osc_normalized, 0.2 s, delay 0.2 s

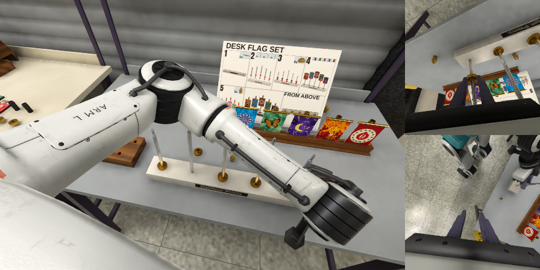R 300 -361 338, 0 1 -100, 87 50 0, 38. L 479 -91 119, 70 -2 -72, 3 100 0, 29. Base. Head 25 48. Camera 142 33 559, 61 28 -74, 42 -91 0

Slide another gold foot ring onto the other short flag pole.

[0.000, 0.000, 0.000, 0.000, 0.000, 0.000, 0.40, 0.000, 0.001, -0.037, 0.000, 0.000, 0.000, 0.99, 0.000, 0.000, 0.000, 0.000, 0.000]
